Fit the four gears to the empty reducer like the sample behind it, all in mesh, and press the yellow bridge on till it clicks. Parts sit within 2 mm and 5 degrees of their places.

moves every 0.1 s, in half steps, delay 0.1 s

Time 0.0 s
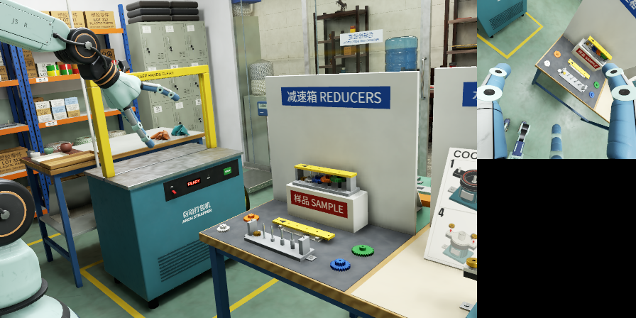C515 R439536500540573555582499443142t500418647i571541647m429541647e363469398

hold
B503498500
B510492500
B520484500
B530477500
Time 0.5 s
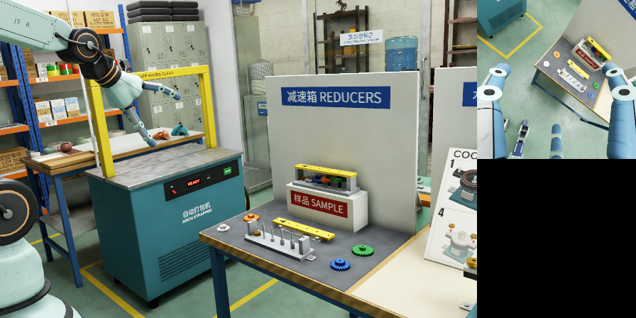C515 R441535501540573556582499443142t500418647i571541647m429541647e365469399

B537472500
B542469500
B543468499
B541469499
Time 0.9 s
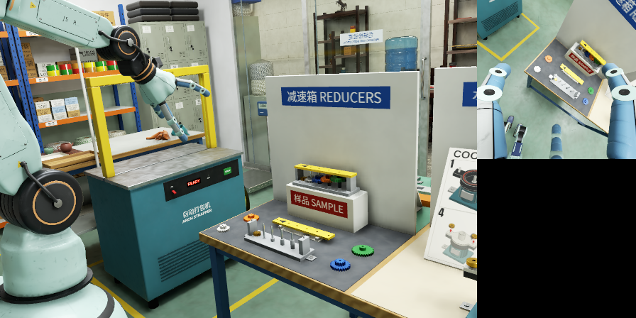C515 R461536510540573555582499443142t500418647i571541647m429541647e382469407

B537471500
B530476500
B521484500
B511492500
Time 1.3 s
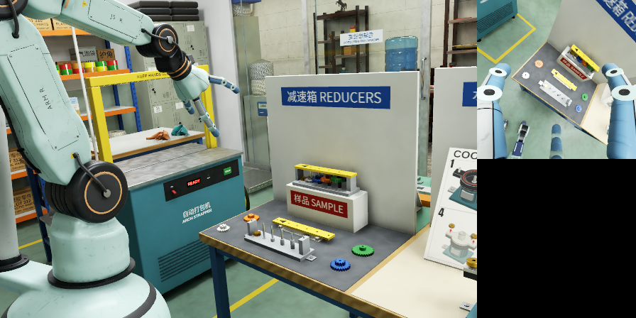C515 R479536518539573555582499442142t500418647i571541647m429541647e400469416

hold
hold
hold
hold
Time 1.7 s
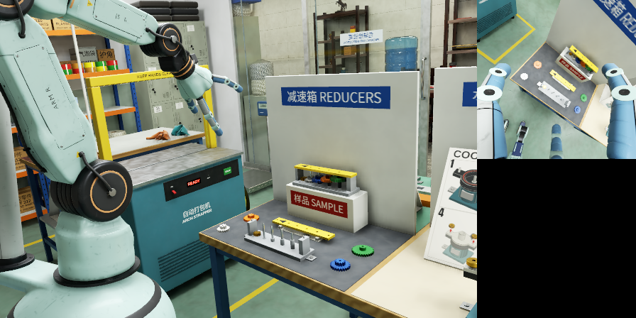C515 R479536519540573555582499442142t500418647i571541647m429541647e404469417

hold
hold
hold
R497522508489476488500t500505500i495497500m505497500
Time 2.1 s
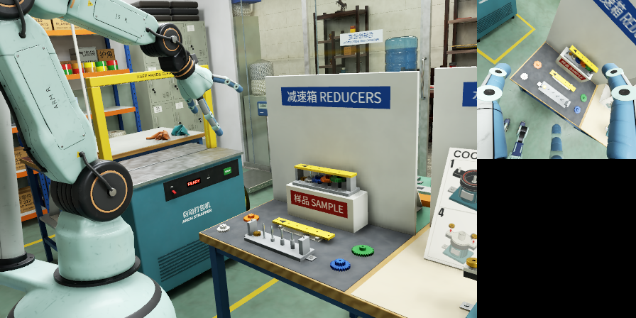C515 R480536519540573555582499443142t500418647i571541647m429541647e403469417

R493542517476452476500t500512500i490494500m510494500
R493550522472444472500t500511500i490494500m510494500
R493552522471442470500t500509499i491495499m509495499
R492552520473442469500t500506500i491495500m509495500
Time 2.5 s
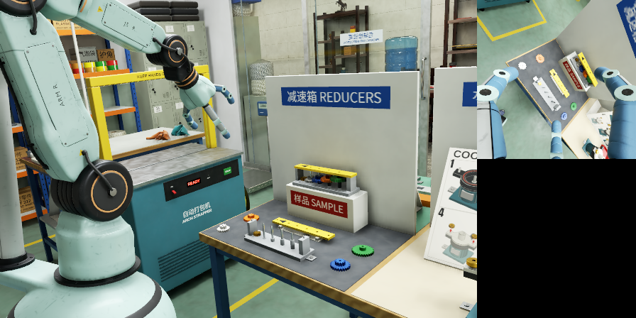C515 R478544523534576555594477474123t500430647i560535647m440535647e407467422

R490550521474442471500t500505500i490495500m510495500
R491550522472442472500t500506500i490494500m510494500
R491550522472442472500t500507500i490494500m510494500
R491552522472442472500t500508500i490494500m510494500
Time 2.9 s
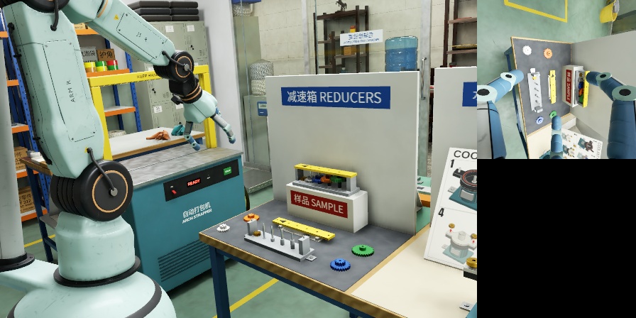C515 R476556527528581552587456522100t500438647i548528647m452528647e414466430

R490550521472442472500t500508500i490494500m510494500
R490550521474442471500t500508500i490494500m510494500
R491552522474442471500t500509500i490494500m510494500
R490558525474440475500t500509500i489494500m511494500
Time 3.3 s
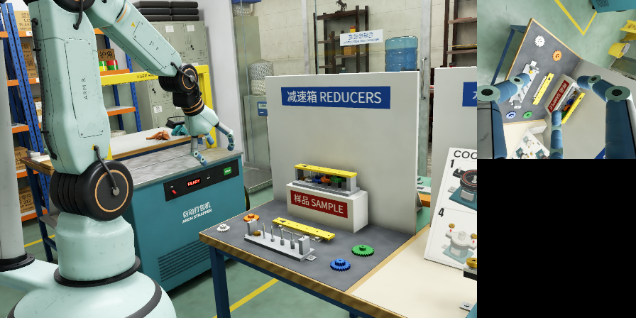C515 R474567532524585546557449564075t500448647i537521647m463521647e421465439

R490564528476438479500t500511500i489494500m511494500
R488568529476438481500t500512500i495497500m505497500
R488570529475438482500t500512500i496498500m504498500
R491570530476438483500t500512500
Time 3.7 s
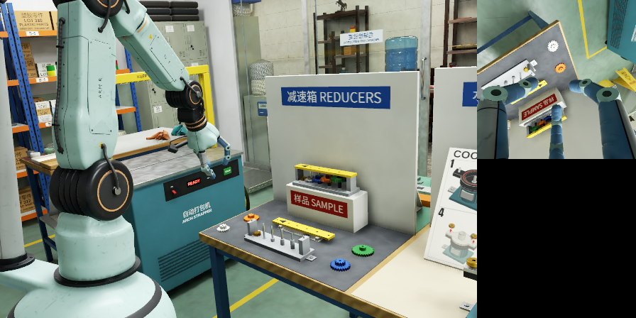C515 R472581537519590539512458590050t500462647i526515647m474515647e429467453

R493570530477440485500t500506498i489494496m511494496
R498576530478454491500t500504500i499499500m501499500
R501582533477470499500t500508498i491495497m509495497
R507584535474486507500t500515495i485491493m515491493
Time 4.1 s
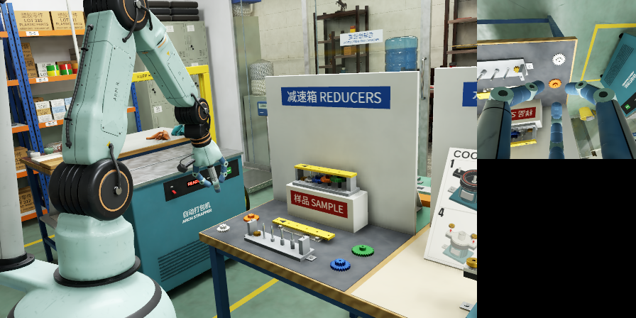C515 R471598544513595528474476593035t500471646i521512646m479512646e437473470

R511586535474496511500t500499501i504502501m496502501
R516588535475500513500
R517584532476500510500t500492503
R515572528480500508500
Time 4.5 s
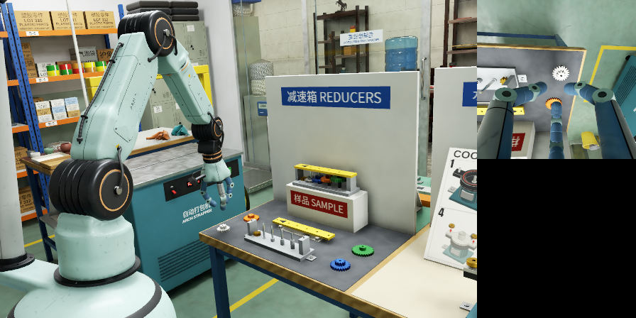C515 R473617551504599509471492595034t500473646i521512646m479512646e446487490

R509556522486500507500
R504530512493500504500
hold
hold
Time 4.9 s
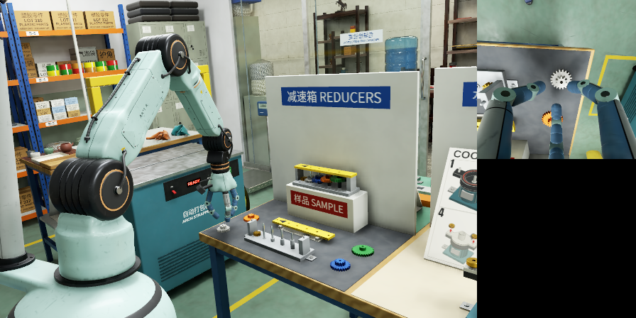C515 R475627555500600500471500596039t500472647i524514646m476514646e451499501

hold
R494512501500490500500
R488522502500482500500
R488528502500480500500
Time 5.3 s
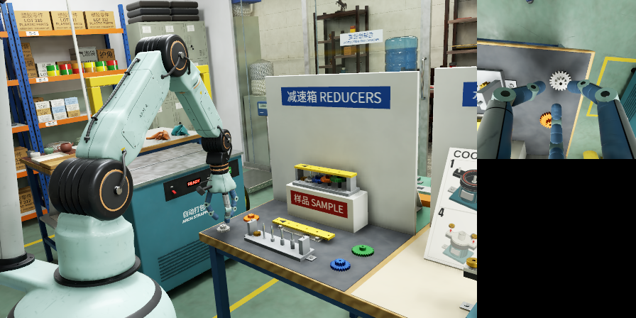C515 R474628555500600500466500594039t500472647i524514646m476514646e451499502

R490528503500484500500
R494526501500490500500
R497520499
hold
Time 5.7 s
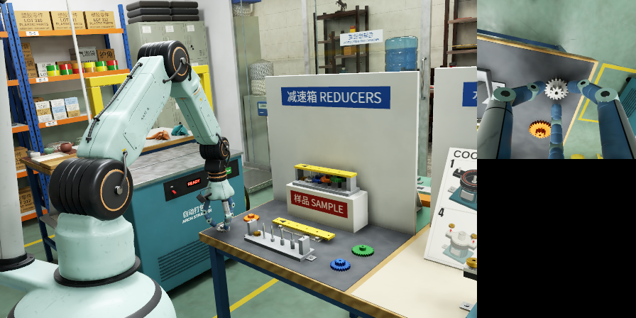C515 R472634555500600500457500590039t500472647i524514646m476514646e451503505

R500502500
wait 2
Rt500505500i496498500m504498500
hold
Rt500505500i496498500m504498500
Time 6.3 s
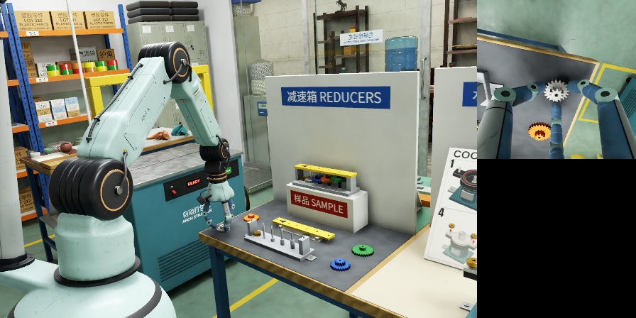C515 R472635555500600500457500590038t500473647i523513646m477513646e452503505

Rt500505500i496498500m504498500
Rt500505500i496498500m504498500
Rt500505500i496498500m504498500
Rt500505500i496498500m504497500
